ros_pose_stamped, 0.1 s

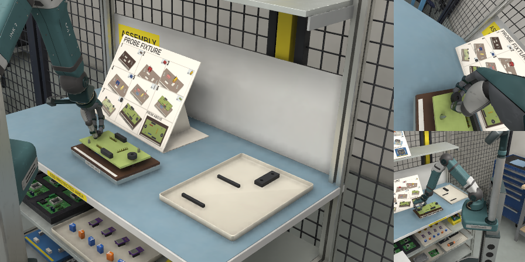R 560 -148 913, -2 -11 -99, 99 -15 0, 18, tips 11 30 124, 24 62 125, 6 63 125. Base. Camera -905 -449 1608, 91 -1 -42, 0 -100 1
pose: {position: {x: 0.5603, y: -0.1480, z: 0.9133}, orientation: {x: 0.758, y: 0.650, z: -0.043, w: 0.038}}
gripper: {position: 0.0179}
thumb: {thumb_x: 0.0110, thumb_y: 0.0296, thumb_z: 0.1241}
index: {index_x: 0.0242, index_y: 0.0623, index_z: 0.1252}
middle: {middle_x: 0.0057, middle_y: 0.0627, middle_z: 0.1245}
base: {forward: 0.0000, left: 0.0000, turn_left: 0.000}

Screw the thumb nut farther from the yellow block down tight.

pose: {position: {x: 0.5604, y: -0.1505, z: 0.9142}, orientation: {x: 0.803, y: 0.596, z: -0.007, w: 0.007}}
gripper: {position: 0.0029}
thumb: {thumb_x: 0.0204, thumb_y: 0.0587, thumb_z: 0.1131}
index: {index_x: 0.0217, index_y: 0.0496, index_z: 0.1206}
middle: {middle_x: 0.0058, middle_y: 0.0519, middle_z: 0.1197}
base: {forward: -0.0002, left: 0.0000, turn_left: 0.000}
